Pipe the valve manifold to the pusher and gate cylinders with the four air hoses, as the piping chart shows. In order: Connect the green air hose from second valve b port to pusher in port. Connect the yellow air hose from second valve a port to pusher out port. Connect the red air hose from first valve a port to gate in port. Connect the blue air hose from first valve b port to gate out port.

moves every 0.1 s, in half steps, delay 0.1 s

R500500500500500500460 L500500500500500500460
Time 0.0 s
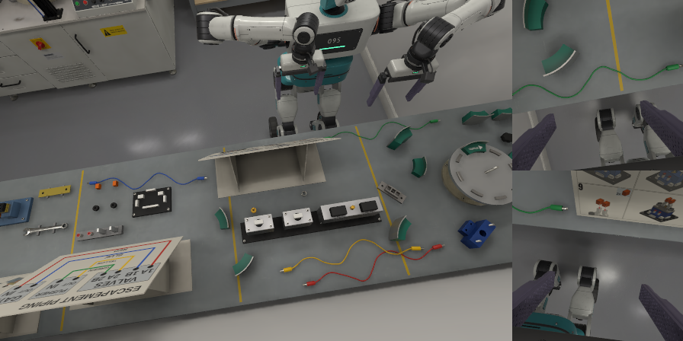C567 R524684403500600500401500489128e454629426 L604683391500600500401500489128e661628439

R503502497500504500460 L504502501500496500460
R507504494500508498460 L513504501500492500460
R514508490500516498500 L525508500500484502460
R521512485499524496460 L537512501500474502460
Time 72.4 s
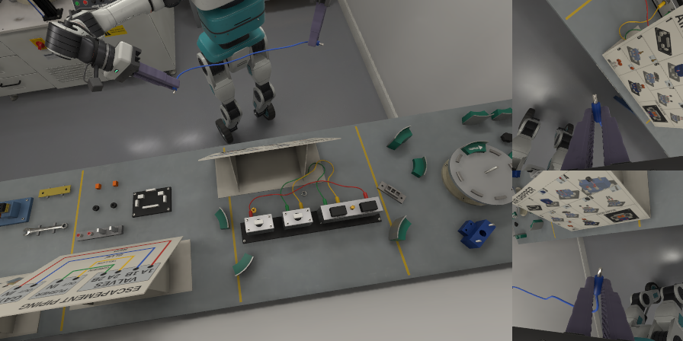C567 R433640374565574516424562521011e358625421 L536635405490598481464479409011e557592487

B557500500
B561500499
R500500500 B565500499
B567500499
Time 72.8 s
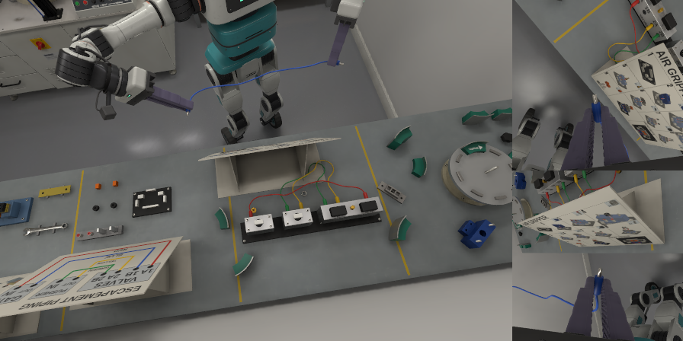C567 R446640351565574516424562521011e372625399 L550635381490598481464479409011e571592464

B568500499
B569500500
B568500500
B565500499
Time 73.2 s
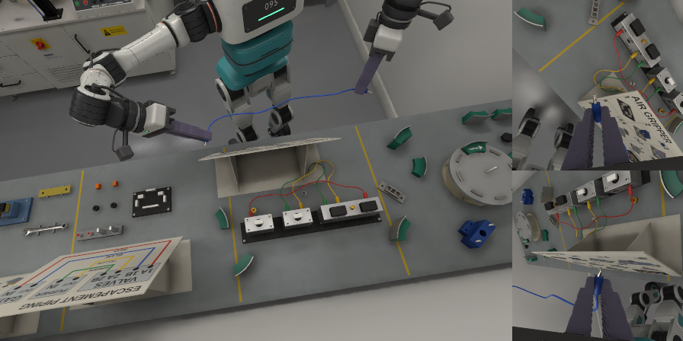C567 R460640328565574516424562521011e387625373 L564635358490598482464479409011e587592438

B562500499
B558500499
B552500500
B546500500
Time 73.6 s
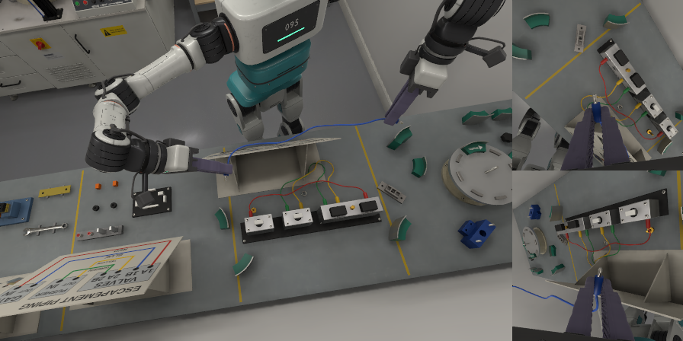C567 R474640305565574516424562521011e401625351 L578635335490598482463479409011e601592416

B539500500
B532500499
B523500500
B515500500
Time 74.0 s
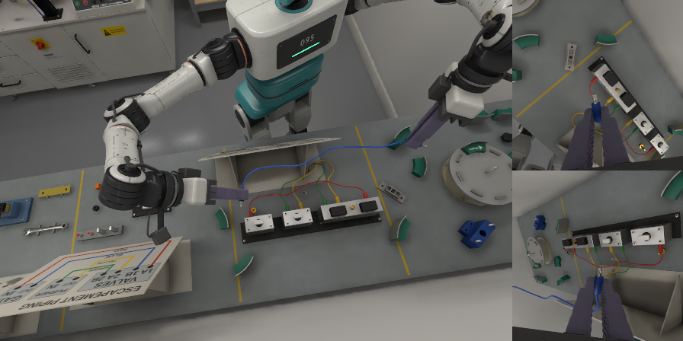C567 R483640291565574516424562522011e408625339 L586635321490598482463479409011e608592403

hold
hold
hold
hold
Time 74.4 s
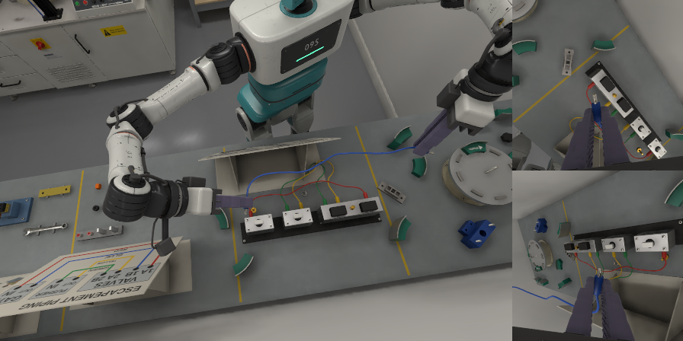C567 R484640290565574516424562521011e409625338 L587635319490598482463479409011e609592402

hold
hold
hold
R501514506500498500500 L494514501500506500500
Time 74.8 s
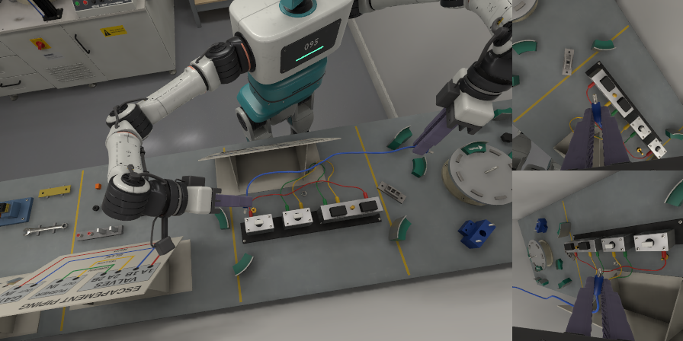C567 R484640289565574515424562522011e409625338 L587635319490598482463479409011e609592402

R507530513500496500500 L490530500500512500500
R512552522498492500500 L484552500498520500500
R515570529498490499500 L477570499496526501500
R516584533498490499500 L473582500498532500500
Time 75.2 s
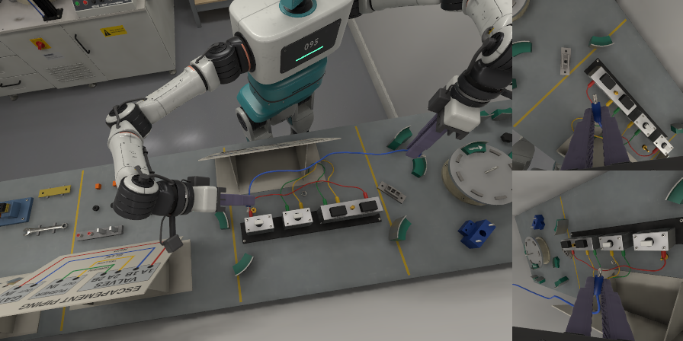C567 R486648293564575517423562518011e406628341 L584644319488598482453478415011e613596402

R516590533498490500500 L473586500498534500500
R516592531500490500500 L473588498498536500500
R516594531500490500500 L477586497498536500500
R515594527500490502500 L477584497498534500500e505538488
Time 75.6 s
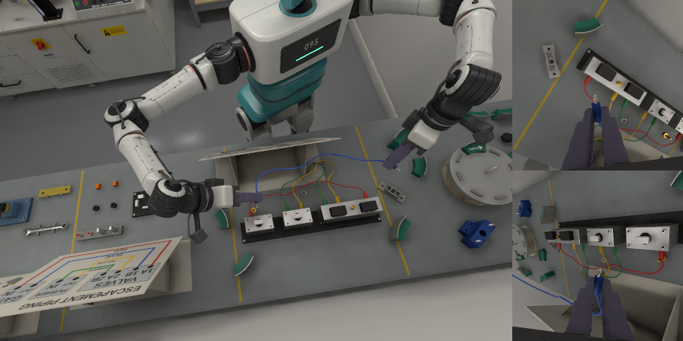C567 R489668300563575522422562511011e402631345 L579663319483597485432477430011e617607399

R513596521503486503500 L479584497498534500500
R511598512503484503500 L483586496498534499500
R508596506501482506500 L484586494496534499500
R505584503498484507500 L484580494496532499500
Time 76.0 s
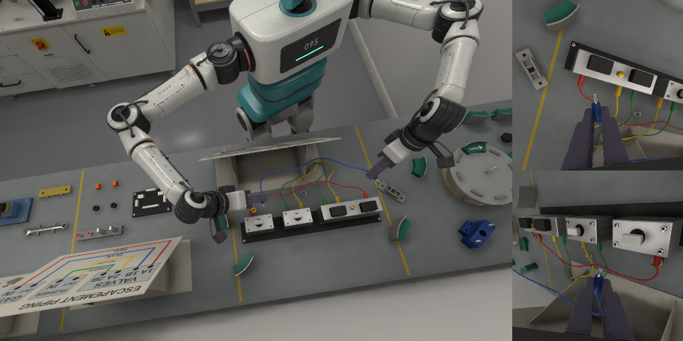C567 R492690304558575530420560503011e406633340 L574682318480597488416476451011e617616395

R502570501492490508500 L486576493498530500500
R500554498485496506500 L488572495500528500500
R498540499481500505500 L488568495498524499500
R495532497479502505500 L489562497498522499500
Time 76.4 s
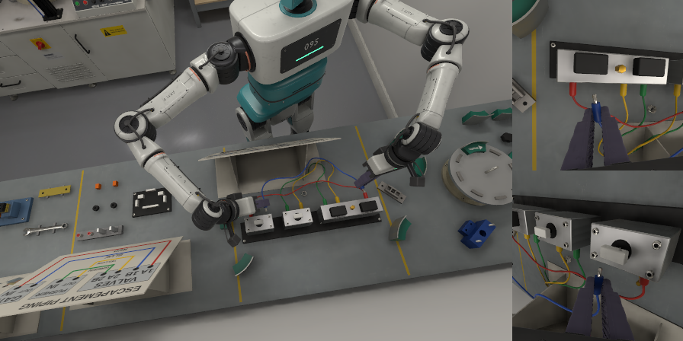C567 R493704304553580528418556494011e407634340 L571699317477597492407476471011e614626392

R498528499478504503500 L489556498500520498500
R498520499484504502500 L493542498500514500500
R498512499490502502500 L495528497498510500500
R498506500496500501500 L498512499
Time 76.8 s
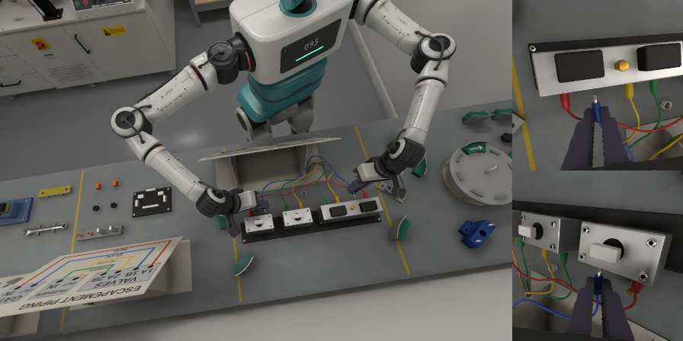C567 R492710304551585516416553488011e404634343 L569710317477597495404476484011e611632390

R500502500
hold
L500500500
hold
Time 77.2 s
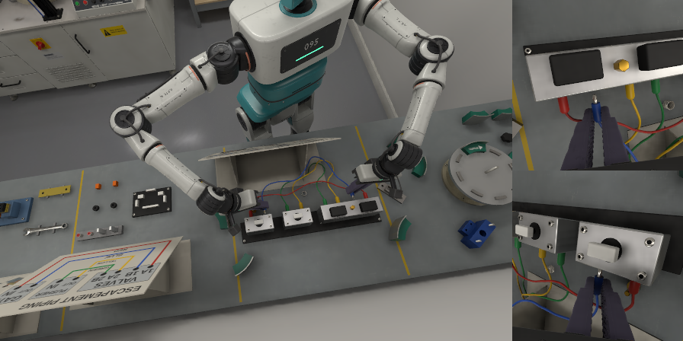C567 R492710304551585515416552487011e404634343 L569710316477597494404476486011e611633390

R500500498 L500500498
R499500496 L499502496
R501502494 L501502494
R502502489 L500500490
R501500487 L501500487
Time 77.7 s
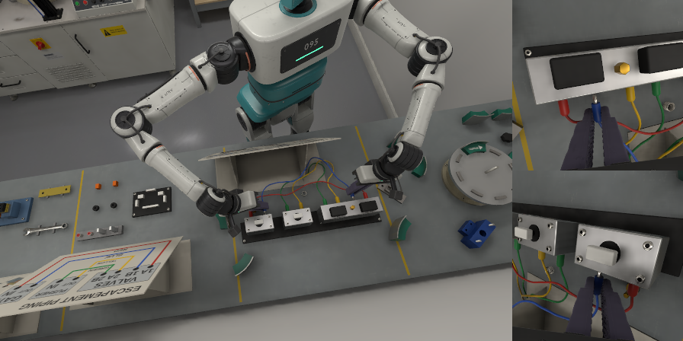C567 R492711302551585515416552487011e405634342 L569711315477597494404476485011e610633389

R502500485 L502500485
R503500479 L505500478
R504500472 L504500472
R506500466e512496483 L504502466
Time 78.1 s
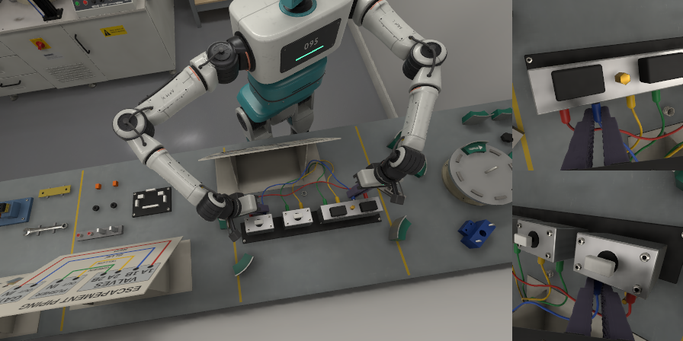C567 R492710300550585517416552487011e407635340 L569710312477597496404476486011e605634386

R507500463 L504502466498500499500
L505502468
hold
R505500472
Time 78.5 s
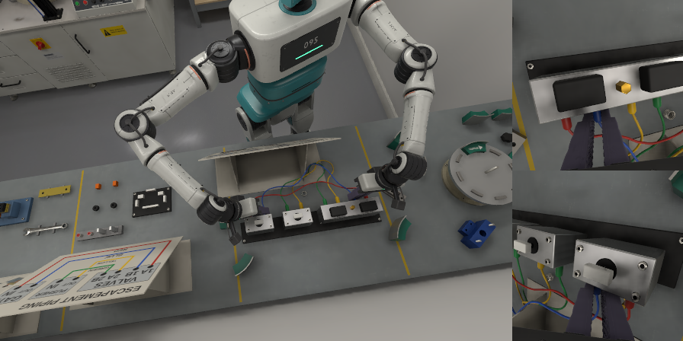C567 R493710299550585516415552489011e408634338 L570710311477597497404477486011e601635384

hold
hold
R506500468
R506500464
R507500461
R506500457
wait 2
R505500470 L501502479
R502500485 L501502485
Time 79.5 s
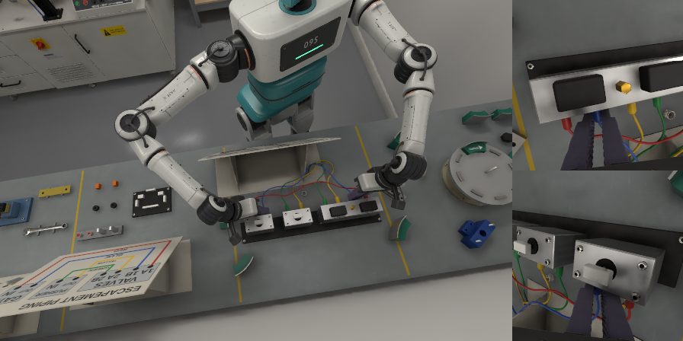C567 R493710298550585516415552489011e408634338 L570710311477597497404477486011e601635384

R500500502 L500502490
R498500519 L499502496
R496500534 L500502500
R494500543 L499502504
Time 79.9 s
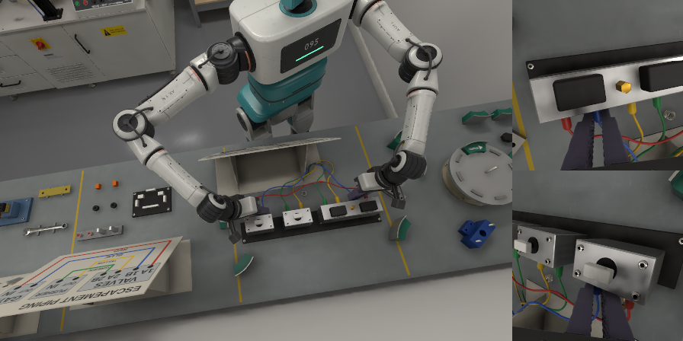C567 R492711299551585513416552488011e405634341 L570711311477597496404477486011e605634386

R496500526
hold
R500500502
hold
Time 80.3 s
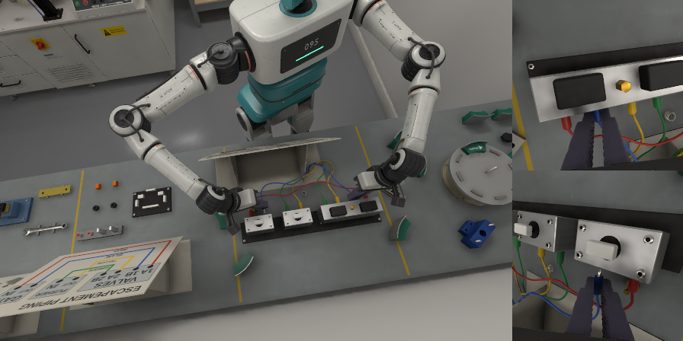C567 R492711304551585515416552487011e404633343 L570711311477597494404477486011e605634386

hold
hold
hold
R499498502 L498500507
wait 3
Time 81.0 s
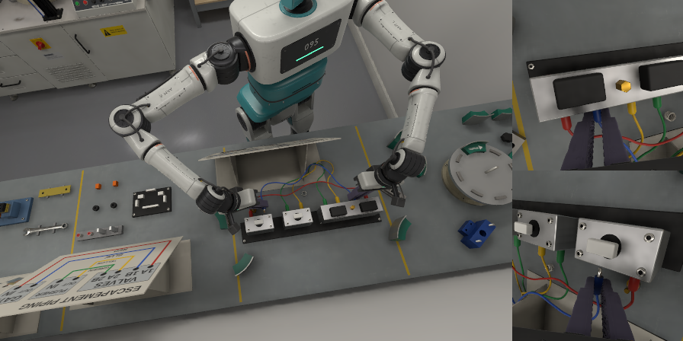C567 R492710305551585515416552487011e404633343 L570711311477597494404477486011e606634386

L499500502
R500500500 L500500500502500501512
R501500496504498501500 L500500498
R502502491509494502500 L501502498
R503502487513492503500 L501502498
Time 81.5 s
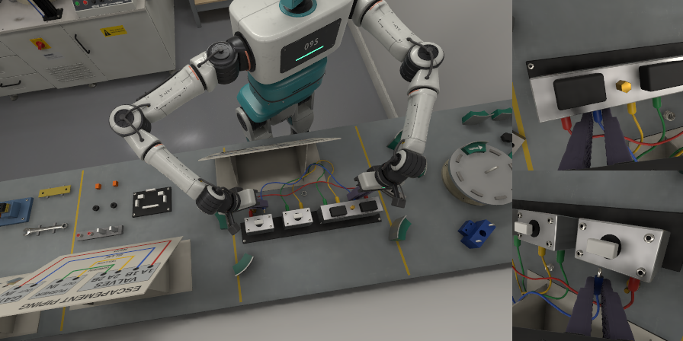C567 R492711304550585519416552487011e405634341 L570711310477597495404476485023e604634386

R504500484515490502500
R504500484511494502500
R503500487
R501500485
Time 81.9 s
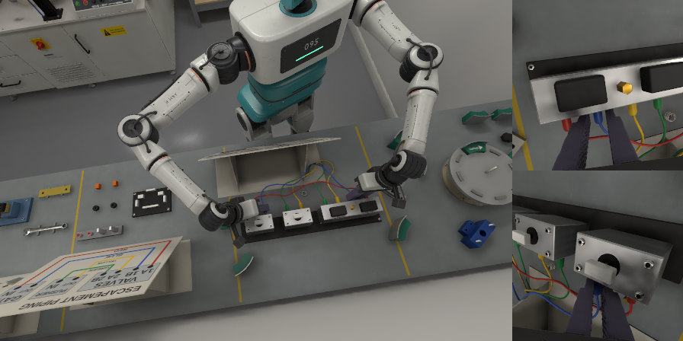C567 R492711302547583529416552488011e411635335 L570711310477597495404476485023e604634386

R503500479
R504500474
R503502470
R505502470494504499500
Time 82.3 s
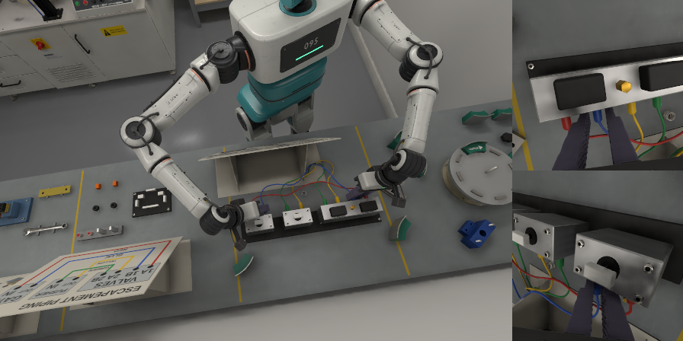C567 R492710302547583531416552487011e412635334 L570710311477597495404476486023e604634386

hold
R505502470
hold
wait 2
L501504494
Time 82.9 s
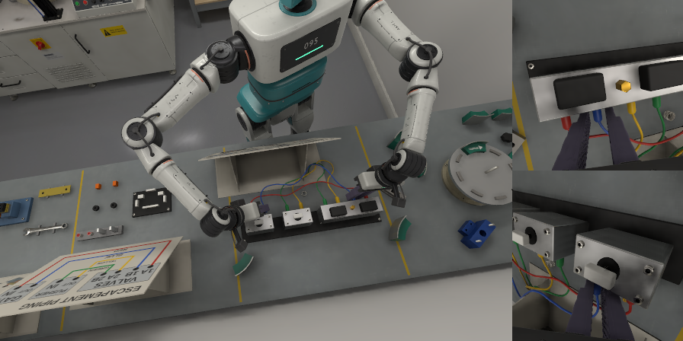C567 R492710302546583532416552487011e413636334 L570710311477597494404476485023e604634386

L501506494
hold
hold
hold
R503502481
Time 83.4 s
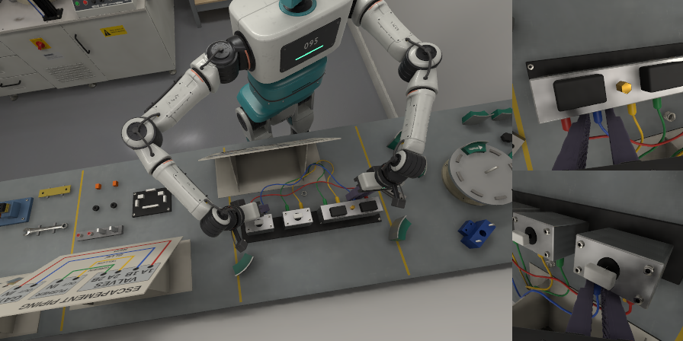C567 R492710302546583532415552487011e413636334 L570711310477597495404476485023e604635385

R502502491
R500502502
R499500513
R497500513
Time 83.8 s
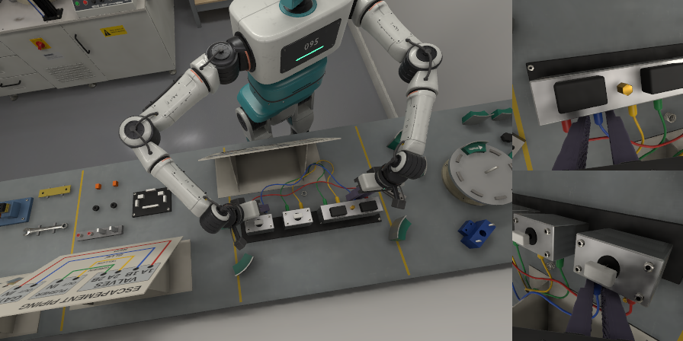C567 R492711303547584528416552488011e410635336 L570711310477597495404476485023e604635385

hold
hold
R500500500
hold
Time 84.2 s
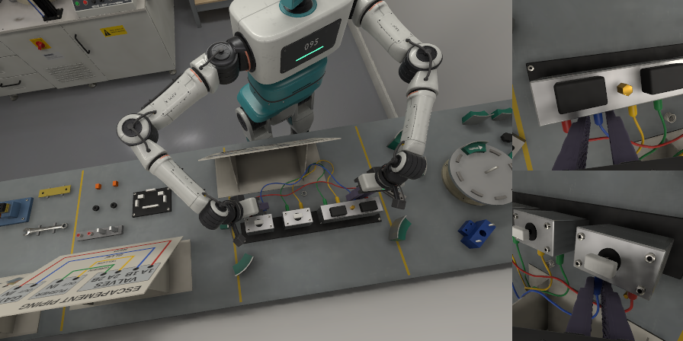C567 R492711303547584528416552488011e409635337 L570711310477597495404476485023e604635385

R500500498
R501502496
R502504493
R502504493
R502502491
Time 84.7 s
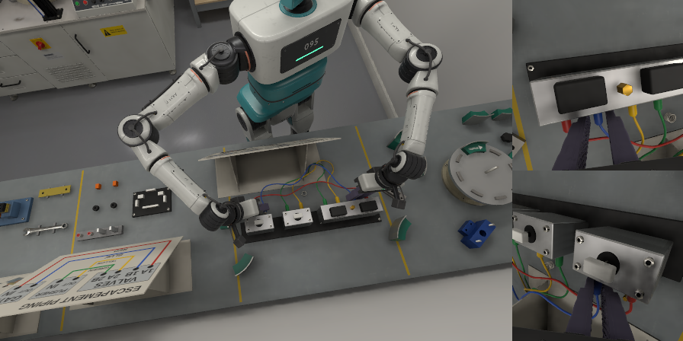C567 R492711302547584528416552488011e410635336 L570711310477597495404476485023e604635385

R501500487
R503500487
R503500481
R504500476
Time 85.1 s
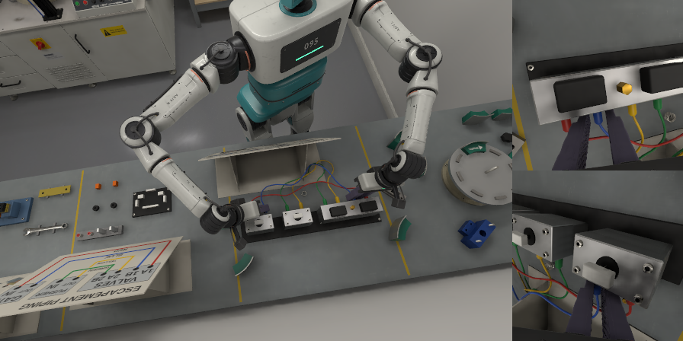C567 R492711302547583530415552487011e412636335 L570711310477597495404476485023e604635385

R505500472
hold
R505502472
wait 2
R504502483
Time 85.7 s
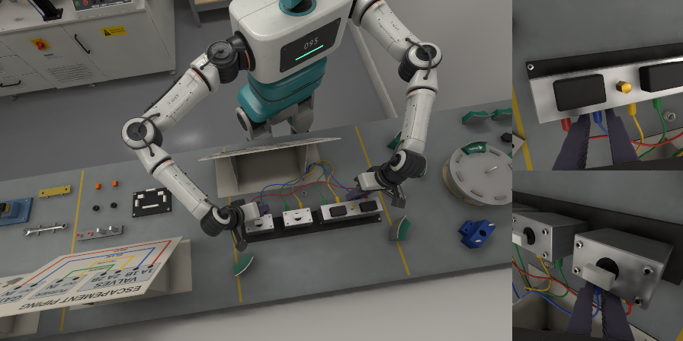C567 R492711302546583531415552487011e413636334 L570711310477597495404476486023e604635385

R502502493
R501502504
R499500513
R498500515
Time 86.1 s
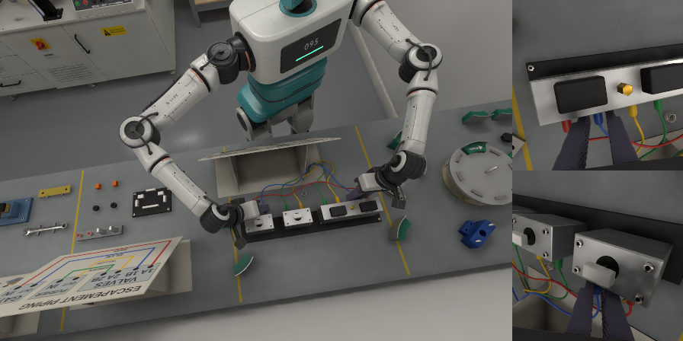C567 R492711303547584528415552488011e410635336 L570711310477597495404476485023e604635385

hold
hold
R500500500
R500498500
R500498498
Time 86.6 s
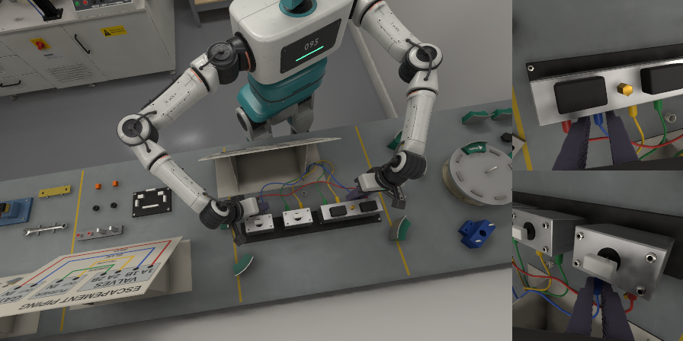C567 R492711304547584528416552488011e409635337 L570711310477597495404476485023e604635385

R499496494
R498496490
R498496490
R500496490
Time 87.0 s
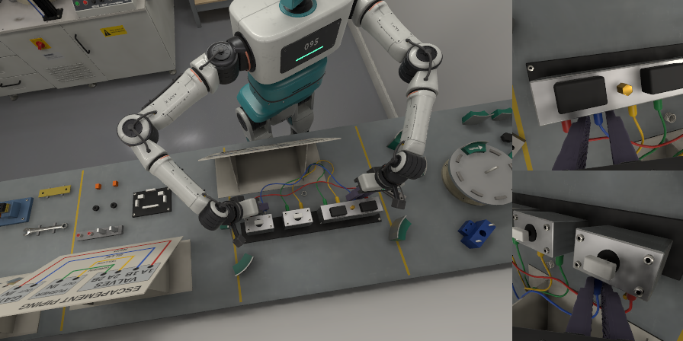C567 R492710302547584528416552488011e410635336 L570711310477597495404476485023e604635385

R503498487
R502500485
R503500481
R505502478
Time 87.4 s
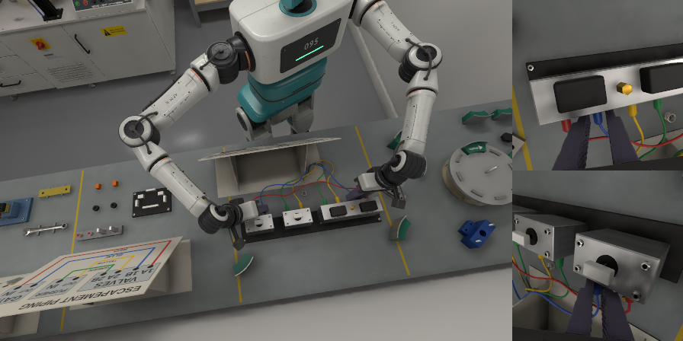C567 R492710301547583529415552488011e411635335 L570711310477597495404476485023e604635385

R505504478
hold
hold
hold
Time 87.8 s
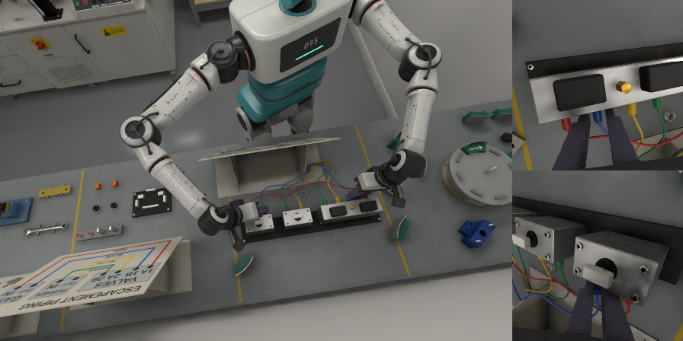C567 R492710300547583529415552488011e412636335 L570711310477597495404476486023e604635385

R502504491
R500504502
R499502513
R499502523
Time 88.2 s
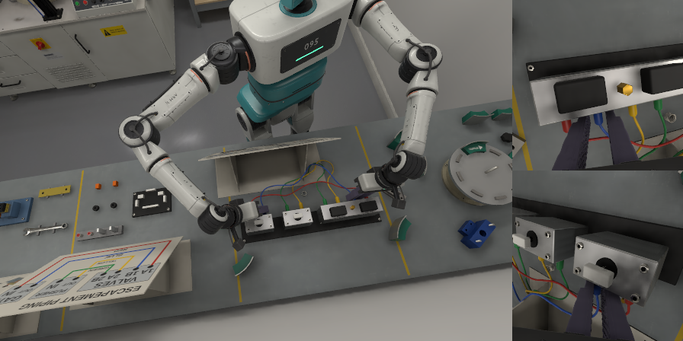C567 R492710300548584527416552488011e410635336 L570711310477597495404476485023e604635385

R497502523
hold
hold
hold
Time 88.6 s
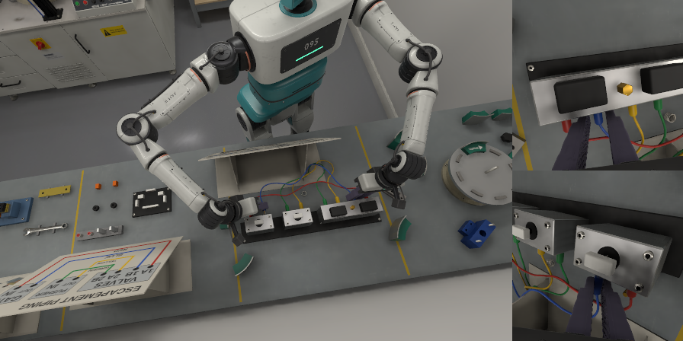C567 R491710303547584528416552488011e409635337 L570711310477597495404476485023e604635385

R503500497
R505500495
R505502495
R504502493
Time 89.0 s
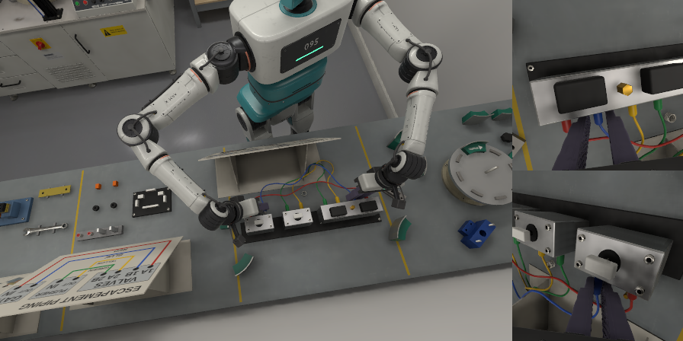C567 R492710303547584528416552488011e410635336 L570711310477597495404476485023e604635385

R504500491
R503500487e508492490
R504500484e512494489
R505500478
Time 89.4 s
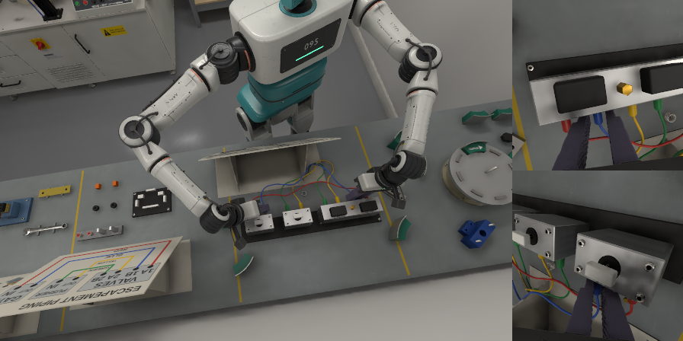C567 R493710302547583530415552487011e412635335 L570711310477597495404476485023e604635385

R506500474
R505500470
hold
hold
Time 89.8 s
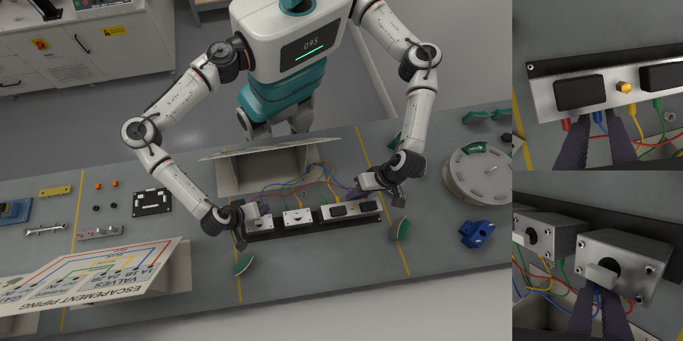C567 R492710302546583532415552487011e413635334 L570711310477597495404476486023e604635385

R505500480
R504500491
R501500504
R499500513
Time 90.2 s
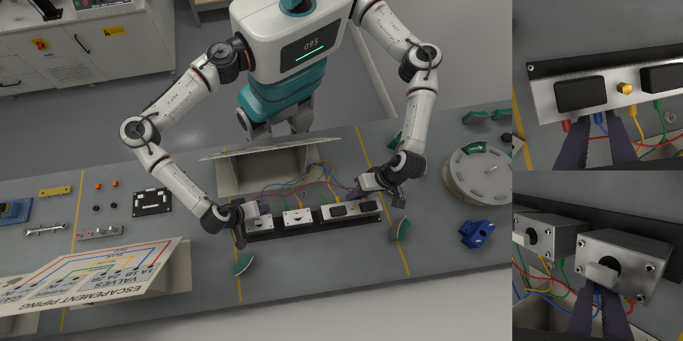C567 R493710302547584528415552487011e411635335 L570711310477597495404476485023e604635385

R497500513
hold
hold
hold
hold
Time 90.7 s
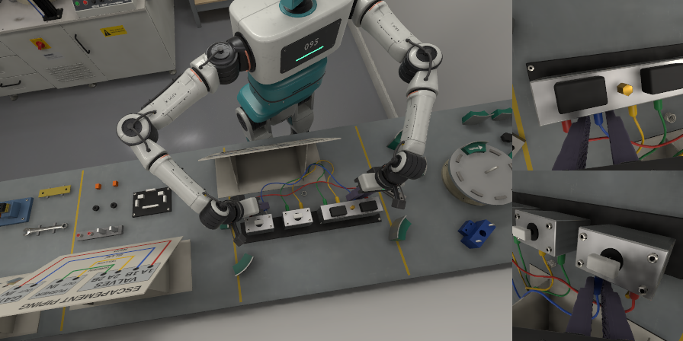C567 R492710303547584528416552488011e410634337 L570711310477597495404476485023e604635385

R500502498
R497502495
R496504493
R496504493
R500502490
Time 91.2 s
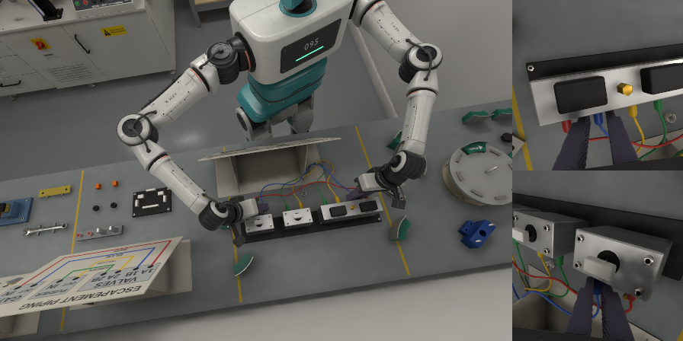C567 R492711302548584528416552488011e410635336 L570711310477597495404476485023e604635385

R501500487
R502500485
R503500479
R504500474
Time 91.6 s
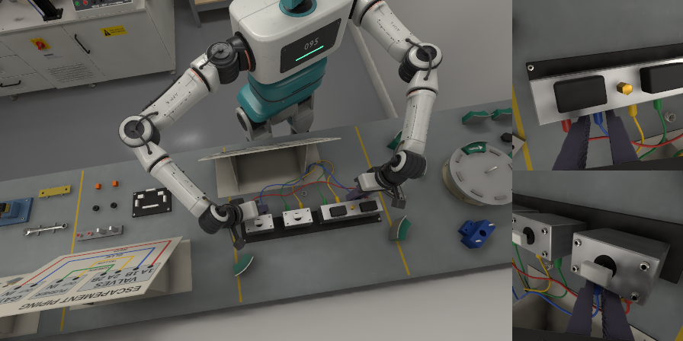C567 R492711302547583530416552487011e412635335 L570711310477597495404476486023e604635385

R505502470
hold
R505502470
hold
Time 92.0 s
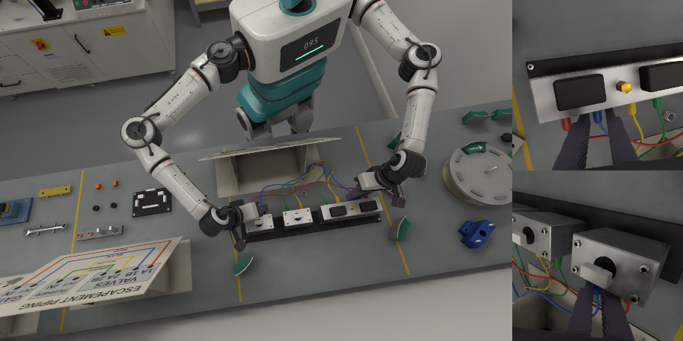C567 R492711302546583532415552487011e413635334 L570711310477597494404476486023e604635385

hold
R503502481
R502502491
R500502502
R499500513
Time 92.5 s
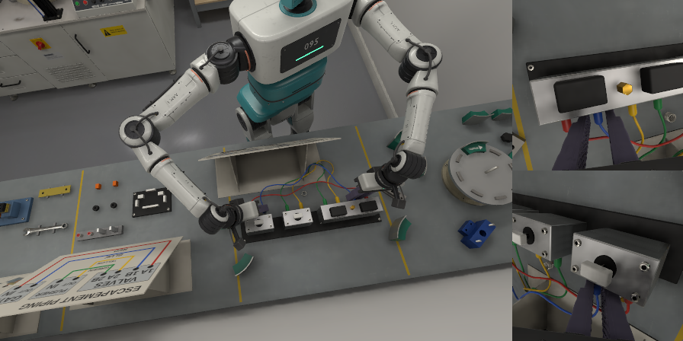C567 R492711302547584528416552487011e410635336 L570711310477597495404476485023e604635385

hold
R499498506
hold
hold
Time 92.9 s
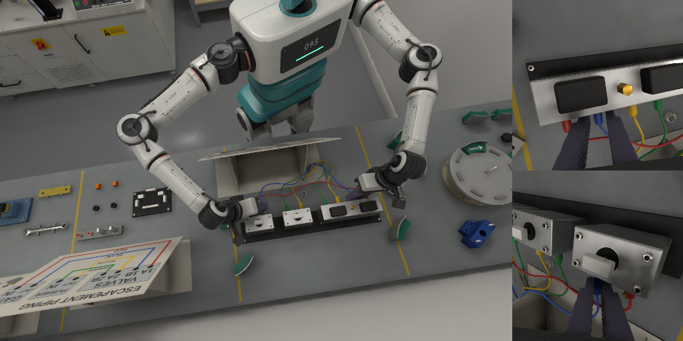C567 R492711303547584528416552488011e409635337 L570711310477597495404476485023e604635385

R500500500496502499500
R500500500493504498500
R502500500491506498500
R501500498489508498500
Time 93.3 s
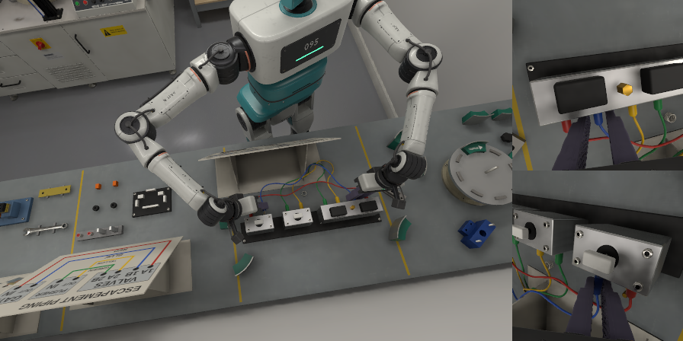C567 R492711303549585521416552488011e407634339 L570711310477597495404476485023e604635385

R502500500487508499500
R502498500489506498500
R503498495493504498500
R504500491496502499500
